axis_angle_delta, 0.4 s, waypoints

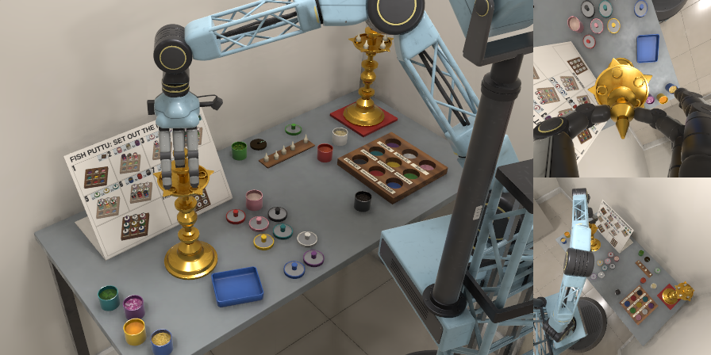R 442 640 354, -1 3 -100, -98 20 2, 32, tips 0 -28 158, 30 94 176, 0 27 160, -30 96 175. Base. Camera -792 842 1284, 74 -25 -63, -32 -95 0

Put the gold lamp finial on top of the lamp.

position: 0.0 -0.1 -0.1; rotation: -0.05 0.01 -1.00 43.5; gripper: 1.7; thumb: 0.0 0.5 -0.1; index: 0.0 0.0 0.0; middle: 0.0 -1.0 -0.4; ring: 0.0 0.0 0.0
base: 0.0 0.0 0.0
